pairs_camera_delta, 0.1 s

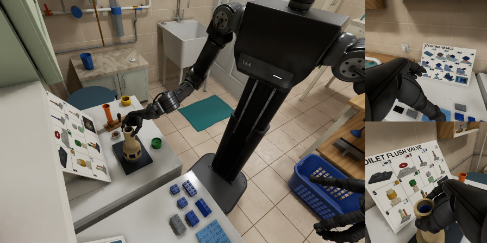R -216 41 690, -44 90 2, -85 -43 31, 21, tips 11 17 104, 14 62 106, 5 38 52, -8 36 47, -18 35 43. L 261 156 335, -66 32 68, 38 -64 66, 81, tips 13 10 103, 18 -89 104, 3 -90 105, -11 -90 102, -24 -88 86. Base. Camera 1581, 9 -69 -71

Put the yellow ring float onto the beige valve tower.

R: position x=+1 y=-2 z=+0 rotation rx=+0.0 ry=+0.5 rz=+0.7 grip=-13 thumb thumb_x=+0 thumb_y=+0 thumb_z=+0 index index_x=+0 index_y=+1 index_z=+0 middle middle_x=+0 middle_y=+0 middle_z=+0 ring ring_x=+0 ring_y=+0 ring_z=+0 little little_x=+1 little_y=-1 little_z=+1 | L: position x=+0 y=+0 z=+0 | base forward=+0 left=+0 turn_left=+0.0
